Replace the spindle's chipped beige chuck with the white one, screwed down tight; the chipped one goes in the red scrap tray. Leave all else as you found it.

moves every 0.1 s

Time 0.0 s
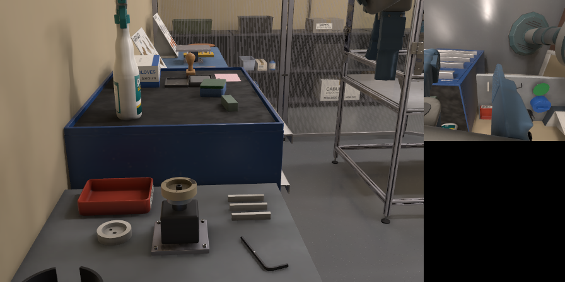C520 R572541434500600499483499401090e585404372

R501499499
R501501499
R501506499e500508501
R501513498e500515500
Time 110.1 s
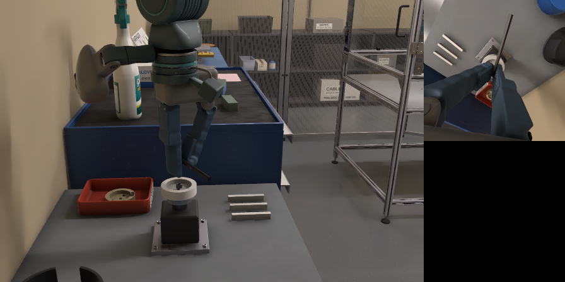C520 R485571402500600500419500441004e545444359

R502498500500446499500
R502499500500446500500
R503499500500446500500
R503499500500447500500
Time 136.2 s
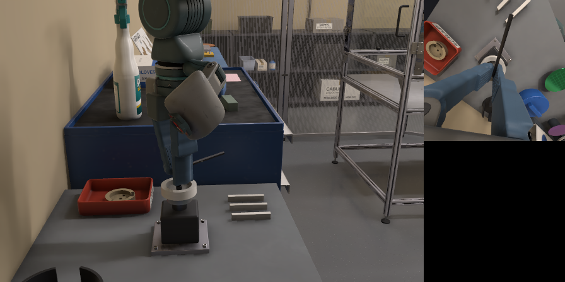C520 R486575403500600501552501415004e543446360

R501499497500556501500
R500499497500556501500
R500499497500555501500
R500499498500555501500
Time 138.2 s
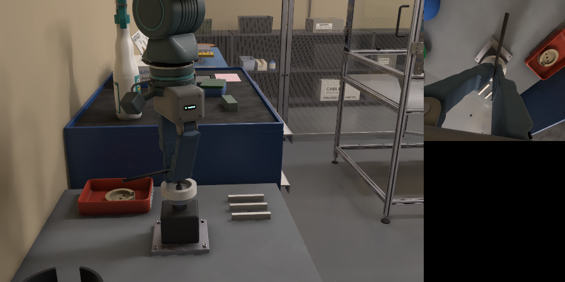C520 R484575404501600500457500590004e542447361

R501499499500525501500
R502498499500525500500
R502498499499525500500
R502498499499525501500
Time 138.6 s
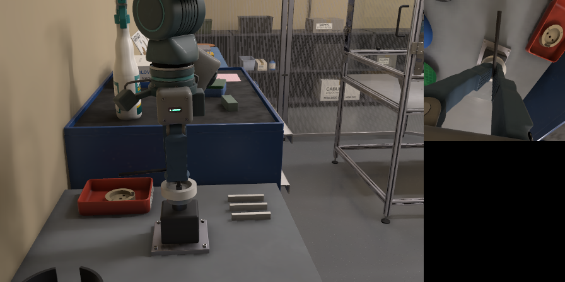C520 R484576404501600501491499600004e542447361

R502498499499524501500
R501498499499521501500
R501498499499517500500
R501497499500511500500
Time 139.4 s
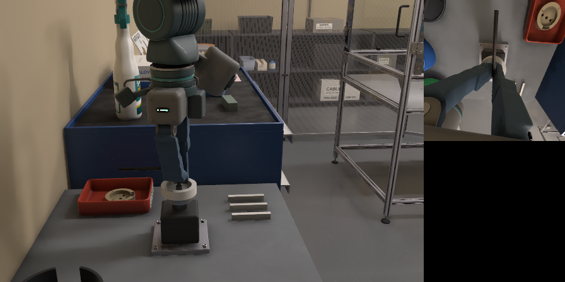C520 R484576404501600501513499599004e542447361

R500497498499486501500
R500497498500483501500
R501495498500485500500
R501492498500489500500
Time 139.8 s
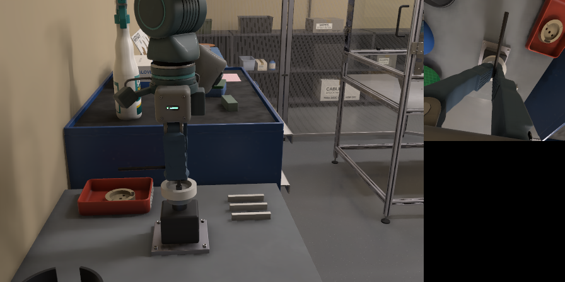C520 R484575404500600500492500600004e542447361

R501487499500492500500
R503483499500492500500
R507485497500482499500
R510492495499471498500
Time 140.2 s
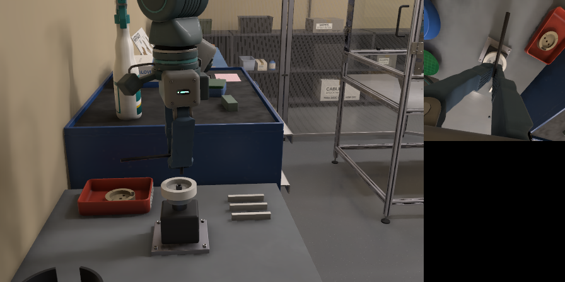C520 R486570403501600500470500595004e545444359

R512498493499463497500
R514501493498459497500
R515502493498457498500
R515502494497458498500
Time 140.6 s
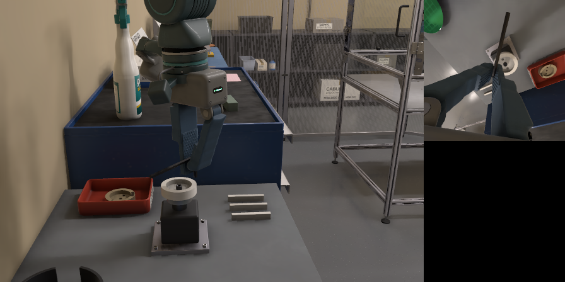C520 R491570401505600499421505561004e546443358

R514502494497458498500
R514502494496457497500
R515503493496457497500
R515503493495458498500
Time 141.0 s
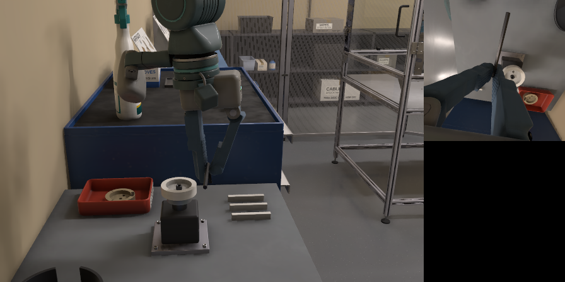C520 R497572398510599498401510502004e547442358

R515503493494458498500
R514503494494458498500
R514504494494458498500
R515504493493457498500
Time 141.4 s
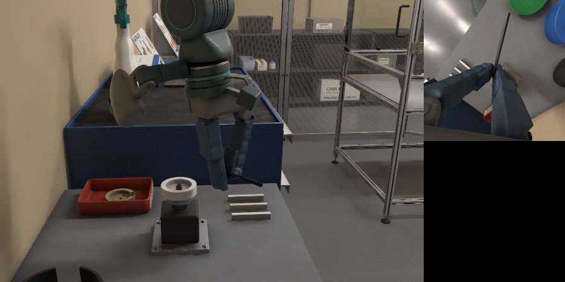C520 R503574396514599497419510443004e548442358

R515504493492457498500
R515504494492458499500
R514504494491459499500
R514504493491458498500
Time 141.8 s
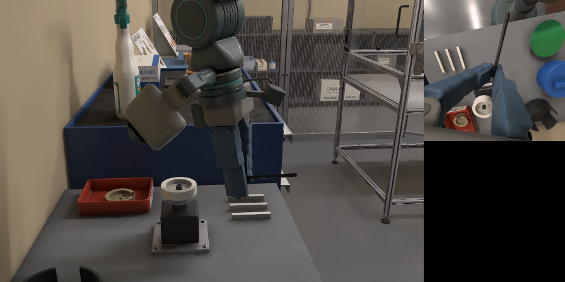C520 R509576394518598494468501405004e548442358

R515505493491458498500
R515505493490458499500
R515505494489459499500
R515506494489459499500
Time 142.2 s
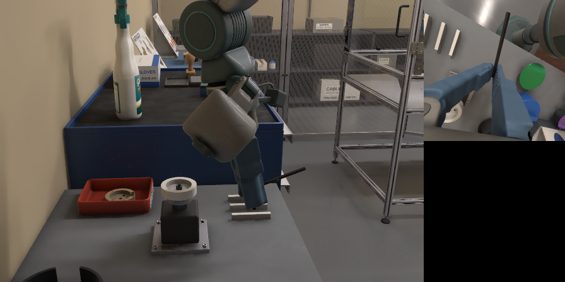C520 R515579392523597493529486405004e548442359

R514506493488459499500
R514506493488459499500
R514506493487459499500
R515506493487459500500
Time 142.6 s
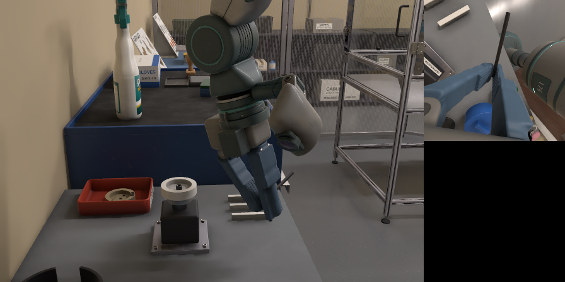C520 R520582389529595490577471443004e547443360

R515506494486459500500
R515506494486459500500
R514507493485460500500
R514507493484460501500
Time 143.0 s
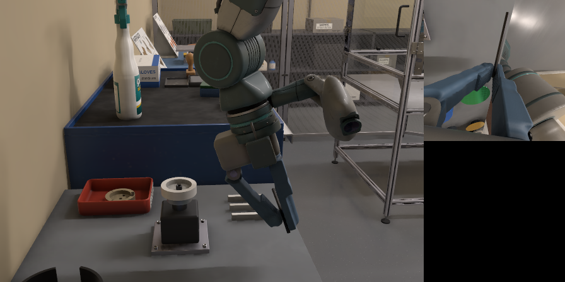C520 R526586387534593488594466504004e546445361

R514507494484461501500
R513509494485464501500
R510514495489473501500
R507519497493484501500
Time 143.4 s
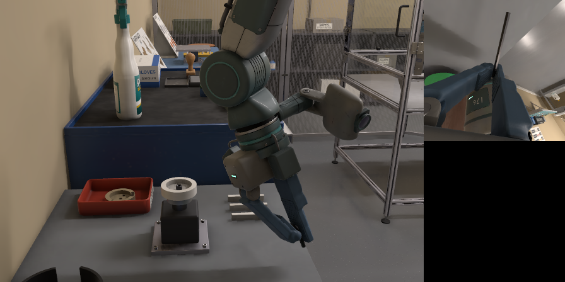C520 R531591385539591487581473551004e543448364

R504519498497493500500
R501517499
R500511499
R500505499
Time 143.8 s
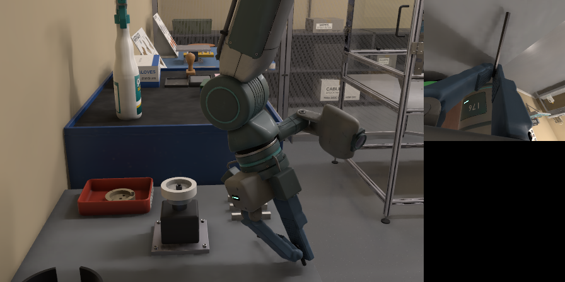C520 R531598385539591487579474555004e539453367

R501500499
R501499499500499501500
hold
hold
R501499499500500500520
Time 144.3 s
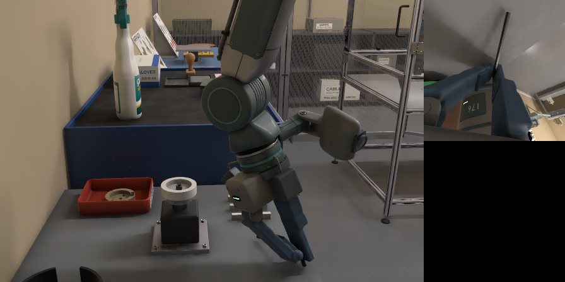C520 R531598385539591487579474556004e539453367

hold
hold
hold
hold
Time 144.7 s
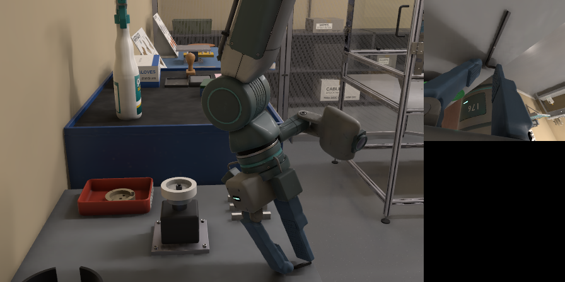C520 R532598385539591487579474556026e539453367

hold
R501493496
R502486493
R503479492
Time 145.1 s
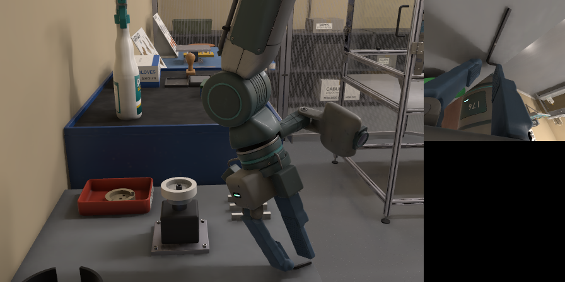C520 R532596384539591487579475556026e540451366

R503474493
R502467495
R501462497
R501458498
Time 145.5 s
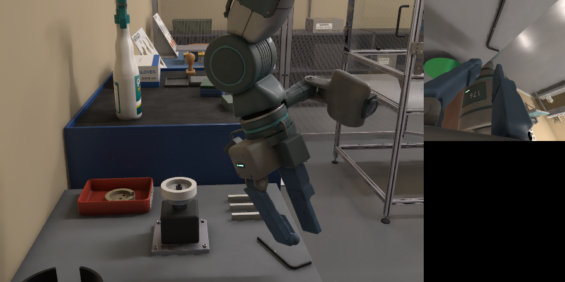C520 R532583382538591487579475556026e548442359

R500458498
R500466498
R500477499
R501489499
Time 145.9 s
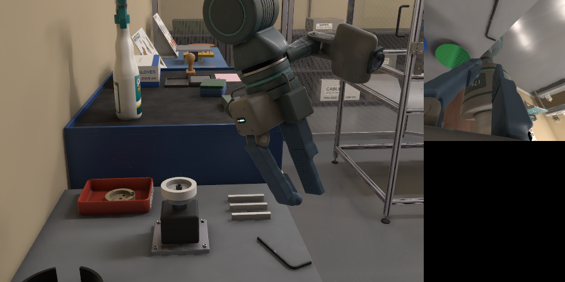C520 R532569382538591487579475556026e556436352

R501496499
hold
hold
hold
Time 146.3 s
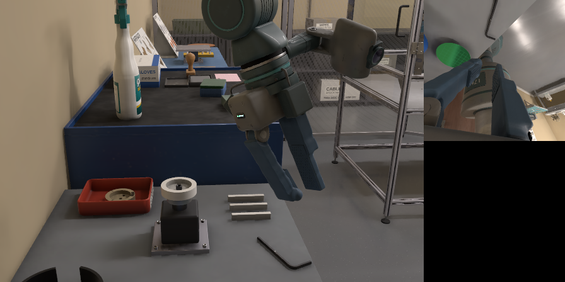C520 R532568382539591487579475556026e556436352

hold
hold
hold
hold
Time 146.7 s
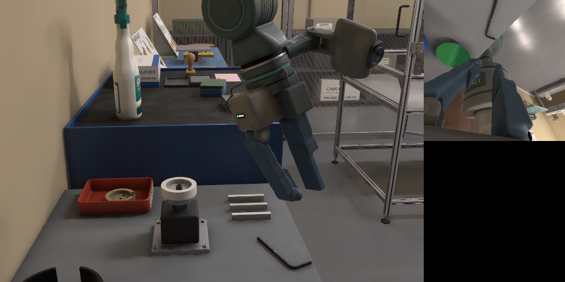C520 R532568382539591487579475556026e556436352

done
